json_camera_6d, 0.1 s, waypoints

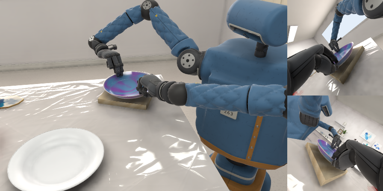R -111 -98 1068, 32 95 -4, 43 -19 -88, 0, tips 17 41 123, 24 56 124, 6 56 124, -14 43 56. L 7 -7 912, -34 47 82, 47 84 -28, 0, tips 17 -43 122, 25 -58 124, 6 -59 124, -14 -42 56. Camera 499, 0 -87 -49
{"right": {"position": [-0.111, -0.098, 1.068], "rotation": [0.844, -0.264, 0.468, 0.432, -0.185, -0.883], "gripper": 0.000, "thumb": [0.017, 0.041, 0.123], "index": [0.024, 0.056, 0.124], "middle": [0.006, 0.056, 0.124], "ring": [-0.014, 0.043, 0.056]}, "left": {"position": [0.007, -0.007, 0.912], "rotation": [0.815, -0.285, 0.504, 0.468, 0.837, -0.284], "gripper": 0.000, "thumb": [0.017, -0.043, 0.122], "index": [0.025, -0.058, 0.124], "middle": [0.006, -0.059, 0.124], "ring": [-0.014, -0.042, 0.056]}}

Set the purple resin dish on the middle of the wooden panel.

{"right": {"position": [-0.114, -0.099, 1.077], "rotation": [0.840, -0.266, 0.473, 0.437, -0.184, -0.880], "gripper": 0.000, "thumb": [0.018, 0.052, 0.119], "index": [0.024, 0.051, 0.122], "middle": [0.006, 0.049, 0.121], "ring": [-0.013, 0.043, 0.057]}, "left": {"position": [0.004, -0.006, 0.920], "rotation": [0.820, -0.283, 0.497, 0.463, 0.838, -0.288], "gripper": 0.000, "thumb": [0.018, -0.051, 0.119], "index": [0.024, -0.052, 0.122], "middle": [0.006, -0.054, 0.122], "ring": [-0.013, -0.042, 0.056]}}
